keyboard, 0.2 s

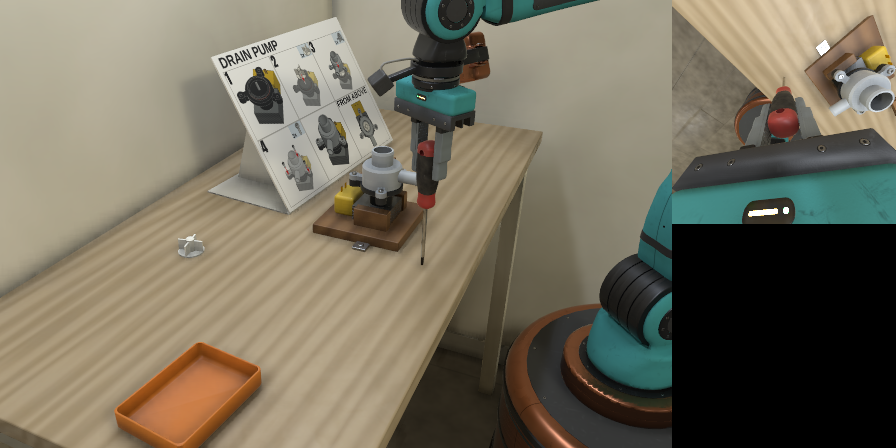R 132 360 838, 0 100 0, -60 0 80, 32. Camera 526, 0 48 88, 100 0 0

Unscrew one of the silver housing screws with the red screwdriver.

> r13 x10
